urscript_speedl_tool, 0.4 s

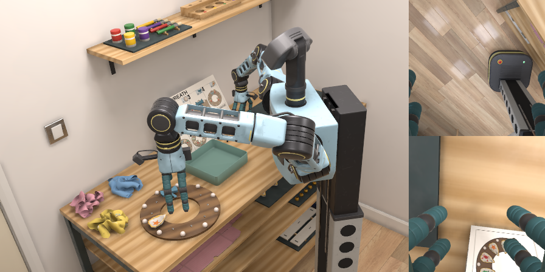R 80 1148 2040, 0 100 0, -58 0 -82, 56, tips 19 -36 131, 19 36 131, -19 36 131, -19 -36 131. L -144 720 912, 1 100 0, -9 0 100, 112, tips 19 66 131, 19 -66 131, -19 -66 131, -19 66 131. Base. Camera 1242, -5 53 85, 99 10 0

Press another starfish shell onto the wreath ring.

speedl(in_tool([0.000, -0.004, 0.002, 0.00, 0.00, 0.00]), a=5) # right
rq_move(128) # right
set_thumb([0.000, 0.000, 0.000]) # right
set_index([0.000, 0.000, 0.000]) # right
set_middle([0.000, 0.000, 0.000]) # right
set_ring([0.000, 0.000, 0.000]) # right
speedl(in_tool([-0.005, 0.004, -0.003, 0.00, 0.00, 0.00]), a=5) # left
rq_move(0) # left
set_thumb([0.000, 0.000, 0.000]) # left
set_index([0.000, 0.000, 0.000]) # left
set_middle([0.000, 0.000, 0.000]) # left
set_ring([0.000, 0.000, 0.000]) # left
set_base([-0.145, -0.124, 0.000])
